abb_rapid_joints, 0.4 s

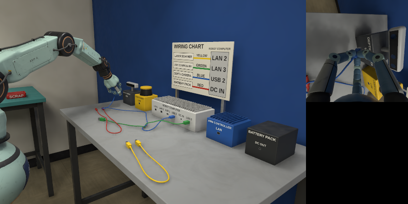R joints -36 59 50 -23 30 88, 672 463 83, 56 24 -79, 70 -64 31, 6, tips 0 -12 147, 7 4 145, -11 7 147. Torso joints 280. Base. Camera 21 -854 381, 56 79 -24, 82 -58 0
MoveAbsJ [-36.3,58.6,49.9,-23.5,29.8,88.2], vmax, fine, tool0;
g_MoveTo 6.3;
Set_thumb [0.0,-11.7,146.8];
Set_index [7.2,4.4,145.1];
Set_middle [-11.2,7.3,146.8];
Set_torso [280.0];
Set_base [0.0,0.0,0.0];

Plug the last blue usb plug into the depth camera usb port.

MoveAbsJ [-36.3,58.7,49.7,-23.5,29.9,88.2], vmax, fine, tool0;
g_MoveTo 0.0;
Set_thumb [0.0,-1.5,142.0];
Set_index [7.1,4.1,145.1];
Set_middle [-2.9,-3.2,141.3];
Set_base [0.0,-53.6,0.0];
